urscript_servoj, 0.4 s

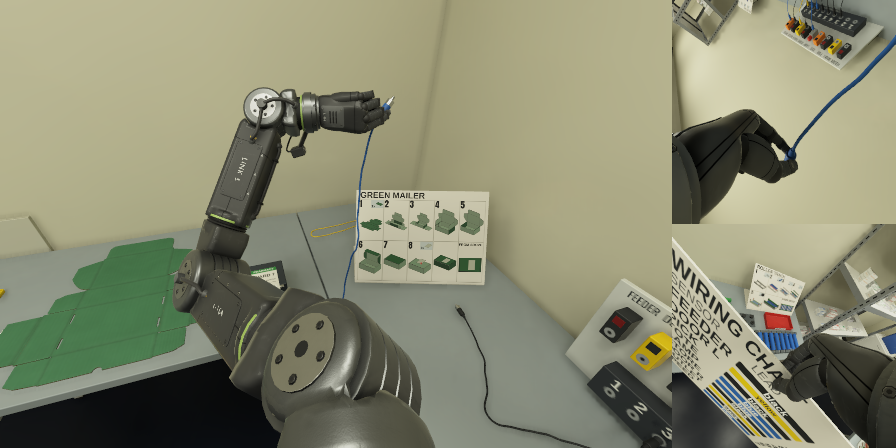R joints 5 126 -26 41 137 -81 -21, 286 -725 1404, -16 11 -98, 83 -52 -19, 0, tips 13 34 104, 18 44 105, 4 43 104, -11 41 103, -23 41 91. L joints -56 41 114 100 -49 68 50, 178 636 1426, 82 56 5, -56 83 0, 3, tips 12 -28 104, 13 -49 105, 6 -38 53, -9 -36 47, -18 -35 43. Torso joints 873. Base. Head 86 34. Camera 56 87 1562, 6 82 -56, 100 -7 0
servoj([0.0871, 2.1947, -0.4503, 0.7181, 2.3969, -1.4106, -0.3676]) # right
rq_move(255) # right
set_thumb([0.013, 0.034, 0.104]) # right
set_index([0.018, 0.044, 0.105]) # right
set_middle([0.004, 0.043, 0.104]) # right
set_ring([-0.011, 0.041, 0.103]) # right
set_little([-0.023, 0.041, 0.091]) # right
servoj([-0.9697, 0.7187, 1.9930, 1.7478, -0.8503, 1.1886, 0.8676]) # left
rq_move(245) # left
set_thumb([0.012, -0.028, 0.104]) # left
set_index([0.013, -0.049, 0.105]) # left
set_middle([0.006, -0.038, 0.053]) # left
set_ring([-0.009, -0.036, 0.047]) # left
set_little([-0.018, -0.035, 0.043]) # left
set_torso([0.873])
set_base([0.000, 0.000, 0.0000])
set_head([1.4990, 0.6005])

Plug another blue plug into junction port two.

servoj([0.0922, 2.1954, -0.4536, 0.7240, 2.3956, -1.4086, -0.3656]) # right
set_thumb([0.014, 0.064, 0.087]) # right
set_index([0.016, 0.022, 0.093]) # right
set_middle([0.004, 0.039, 0.102]) # right
set_ring([-0.010, 0.036, 0.100]) # right
set_little([-0.023, 0.040, 0.091]) # right
servoj([-0.8694, 0.7541, 1.8634, 1.9147, -0.9371, 1.0948, 0.9695]) # left
rq_move(255) # left
set_thumb([0.012, -0.039, 0.101]) # left
set_index([0.015, -0.037, 0.100]) # left
set_ring([-0.009, -0.036, 0.046]) # left
set_torso([0.874])
set_head([1.4974, 0.6009])
